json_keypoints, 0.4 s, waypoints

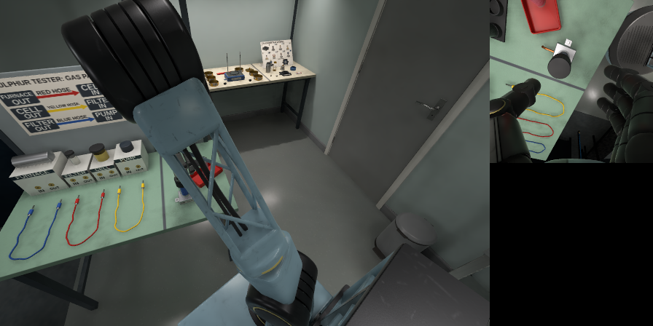R 670 -2 1060, 1 0 -100, -100 0 -1, 102, tips 0 -62 176, 30 58 178, 0 63 178, -30 58 178. Camera 5 153 1661, 57 -45 -69, -62 -79 0
{"arm": {"points": [668.9, -1.9, 1180.1, 730.6, -1.7, 1060.4, 608.5, -1.8, 1059.7], "thumb": [0.0, -62.0, 175.8], "index": [30.3, 58.3, 178.0], "middle": [0.0, 63.5, 178.0], "ring": [-30.3, 57.9, 178.0]}}

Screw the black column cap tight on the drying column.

{"arm": {"points": [654.7, -1.2, 1198.4, 733.2, -1.0, 1078.3, 575.9, -1.3, 1078.5], "thumb": [0.0, -81.5, 176.0], "index": [30.3, 76.2, 178.1], "middle": [0.0, 81.7, 178.1], "ring": [-30.3, 76.6, 178.1]}}
